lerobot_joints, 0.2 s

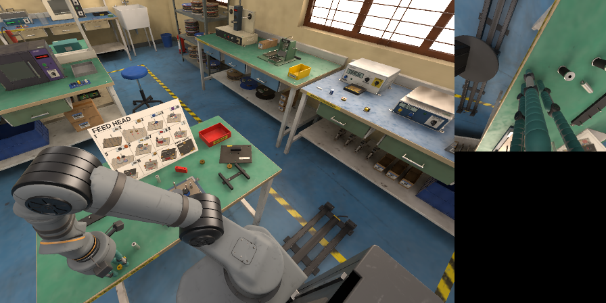R joints -22 -40 36 121 -7 26 -106, 354 342 16, 0 0 -100, 30 95 0, 30. Torso joints 727. Base. Camera 5 122 762, 56 -40 -72, -58 -81 0
{"j1.pos": -22.1, "j2.pos": -40.4, "j3.pos": 36.4, "j4.pos": 121.5, "j5.pos": -7.0, "j6.pos": 25.5, "j7.pos": -106.1, "grip.pos": 24, "t1.pos": 726.9, "forward.pos": 0.0, "left.pos": 0.0, "turn_left.pos": 0.0}

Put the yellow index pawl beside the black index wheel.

{"j1.pos": -22.0, "j2.pos": -40.5, "j3.pos": 36.7, "j4.pos": 121.7, "j5.pos": -6.7, "j6.pos": 24.7, "j7.pos": -105.8, "grip.pos": 24, "t1.pos": 726.9, "forward.pos": 0.0, "left.pos": 0.2, "turn_left.pos": 0.0}
